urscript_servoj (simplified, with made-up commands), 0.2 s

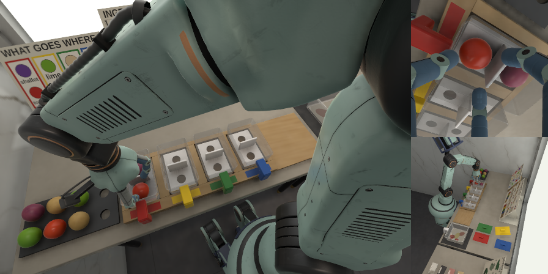R joints -47 0 117 -10 55 61, 254 264 84, 0 0 -100, 99 -16 0, 50, tips 0 -33 147, 31 16 147, -27 16 147. Torso joints 180. Base. Head -29 57. Camera 40 177 528, 47 -26 -84, -48 -88 0
servoj([-0.8156, 0.0027, 2.0469, -0.1688, 0.9666, 1.0639])
rq_move(165)
set_thumb([0.000, -0.033, 0.147])
set_index([0.031, 0.016, 0.147])
set_middle([-0.027, 0.016, 0.147])
set_torso([0.180])
set_base([0.000, 0.000, 0.0000])
set_head([-0.5005, 1.0014])

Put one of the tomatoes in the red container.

servoj([-0.9116, 0.0267, 1.9714, -0.1757, 1.0327, 1.1893])
rq_move(168)
set_thumb([0.000, -0.034, 0.146])
set_index([0.028, 0.015, 0.146])
set_middle([-0.026, 0.016, 0.147])
set_base([0.000, 0.000, -0.0001])
